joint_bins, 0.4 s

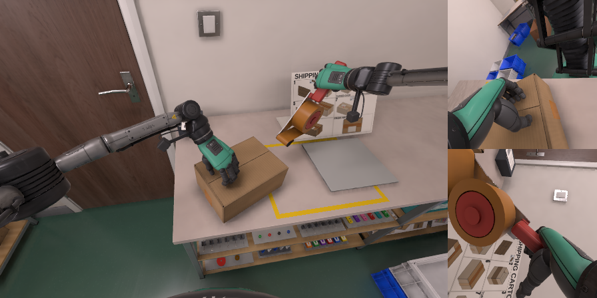R joints 114 44 -145 69 51 9 2, 715 -358 1098, 76 -33 -56, 43 90 4, 43, tips -7 -17 117, 21 41 66, 5 40 66, -9 35 63, -20 33 61. L joints 63 27 -74 79 -79 79 94, 428 16 949, 6 -5 -100, 64 77 1, 39, tips 15 -20 124, 21 -73 125, 4 -76 126, -12 -76 122, -27 -79 109. Torso joints 369. Base. Head 0 45. Camera 91 0 1427, 69 0 -72, 0 -100 0

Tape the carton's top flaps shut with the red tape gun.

126 128 129 127 130 128 125 115 126 129 128 128 127 127 128 130 125 128 128 126 128 128 128 127 128 128 127 128 128 127 113 128 128 128 128 128 128 128 128 128 128 128 128 128 128 128 130 128 128 128 128 128
